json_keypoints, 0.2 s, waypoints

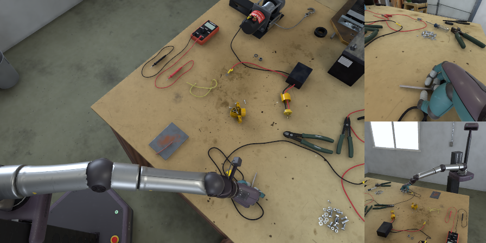R 60 -860 -2, 39 -35 -85, -61 -79 4, 5, tips 18 32 107, 18 61 108, 6 43 74, -10 40 66, -22 39 59. Camera -154 -597 1036, 44 -1 -90, -4 -100 -1
{"arm": {"points": [13.5, -818.7, 100.3, 67.6, -850.3, -2.8, 52.2, -870.1, -1.7], "thumb": [18.1, 32.2, 106.6], "index": [18.2, 61.3, 107.7], "middle": [6.5, 43.3, 74.1], "ring": [-9.7, 39.7, 65.7], "little": [-21.7, 39.2, 59.5]}}

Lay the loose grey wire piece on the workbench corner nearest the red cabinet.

{"arm": {"points": [9.1, -823.0, 96.6, 64.7, -849.9, -7.0, 52.1, -870.6, -5.5], "thumb": [17.1, 33.2, 106.6], "index": [18.2, 61.0, 107.6], "middle": [6.5, 43.4, 74.3], "ring": [-9.9, 39.7, 66.0], "little": [-21.5, 39.3, 59.9]}}
